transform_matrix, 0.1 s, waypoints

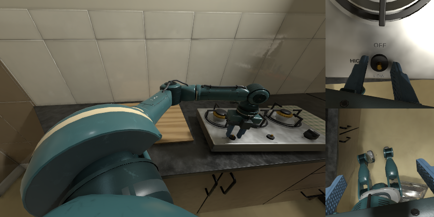R 403 -107 479, 0 0 -100, 0 -100 0, 110. L 530 214 97, 0 0 -100, 76 -65 0, 36. Base. Head 60 34. Camera 73 77 480, 41 72 -56, 87 -50 0
right matrix: 1.000 -0.001 0.000 0.403 -0.001 -1.000 0.000 -0.107 0.000 0.000 -1.000 0.479; gripper: 0.110
left matrix: 0.652 0.758 0.004 0.530 0.758 -0.652 0.000 0.214 0.002 0.003 -1.000 0.097; gripper: 0.036
base: 0.000 0.000 0.000
head: 1.051 0.599

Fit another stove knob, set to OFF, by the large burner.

left matrix: 0.651 0.759 0.006 0.525 0.759 -0.651 -0.002 0.218 0.002 0.006 -1.000 0.117
head: 1.045 0.599
